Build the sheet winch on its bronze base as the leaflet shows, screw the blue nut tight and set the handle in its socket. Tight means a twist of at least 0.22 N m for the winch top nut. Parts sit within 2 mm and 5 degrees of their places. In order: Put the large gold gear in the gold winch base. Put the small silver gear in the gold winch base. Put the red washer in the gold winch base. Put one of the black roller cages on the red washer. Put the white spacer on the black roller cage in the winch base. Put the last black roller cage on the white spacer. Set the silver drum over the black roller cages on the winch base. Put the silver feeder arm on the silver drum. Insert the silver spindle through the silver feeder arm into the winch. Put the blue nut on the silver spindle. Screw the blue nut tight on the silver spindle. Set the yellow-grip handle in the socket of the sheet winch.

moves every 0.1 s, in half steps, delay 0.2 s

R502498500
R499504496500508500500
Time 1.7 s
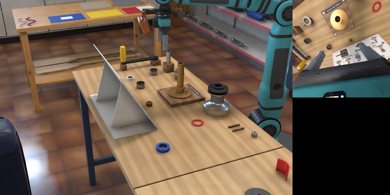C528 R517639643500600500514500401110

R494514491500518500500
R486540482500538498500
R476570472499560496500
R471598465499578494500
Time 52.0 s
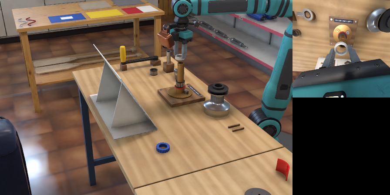C528 R538655644500600501563501422041

hold
R502498500
hold
hold
hold
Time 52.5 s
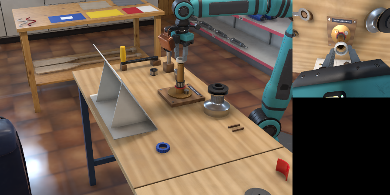C528 R538656644500600500563500422041

R502498502
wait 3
R504506501
R505512503
R505516503
R502516502
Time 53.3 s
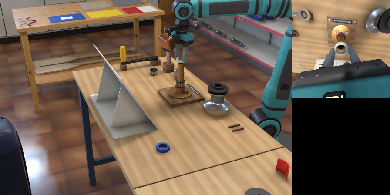C528 R538657644500600500563500422041

R502516500
R502516500
hold
R502504502
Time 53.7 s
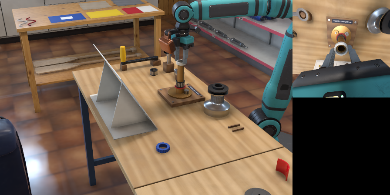C528 R538660644500600500563500422041

hold
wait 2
R502520500
R502542500
R502568500
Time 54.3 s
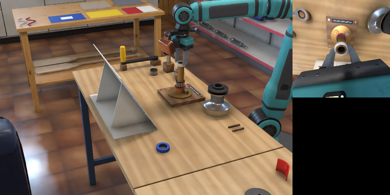C528 R538661644500600500563500422041

R502578502
R502574502
R502558500
R502536502
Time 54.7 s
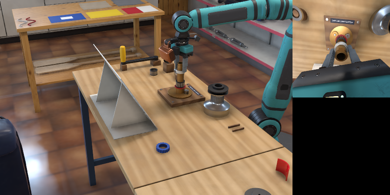C528 R538672644500600500563500422041

R502522500
hold
hold
hold
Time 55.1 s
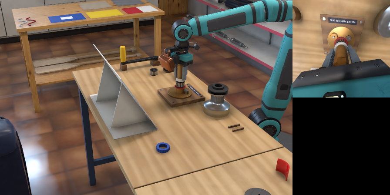C528 R538681644500600500563500422041

R502500502500500500515
hold
hold
hold
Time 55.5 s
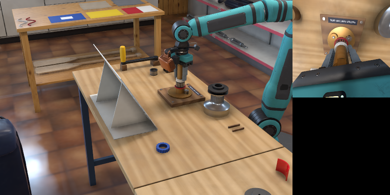C528 R538682645500600500563500422056

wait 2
R502478500
R502456500
R502420500
R502396500
R499384506
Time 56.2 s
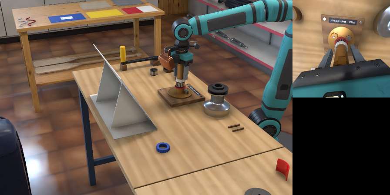C528 R538678645500600500563500422056

R495392517500502500500
R483420548500508500500
R471450579500512500500
R460492608500518498500
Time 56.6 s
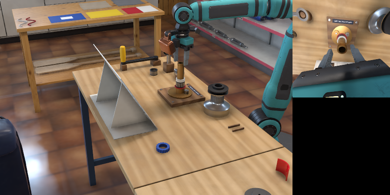C528 R538659646500600500563500422056

R453524621500522500506
R451548626502524500500
R453562623502526500500
R456574617502526500500
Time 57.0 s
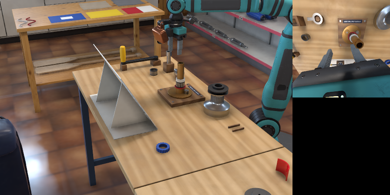C528 R531655663500600499555499416062

R455580613502528500500
R455584611502528502500
R452586607502528502500
R453586603502526502500
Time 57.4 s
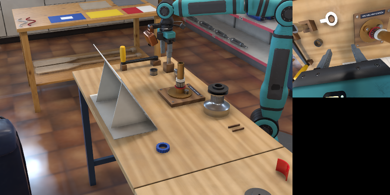C528 R522667685500600499540499408062

R455582594502522500500
R463570581502518500500
R470558563502516500500
R480542543
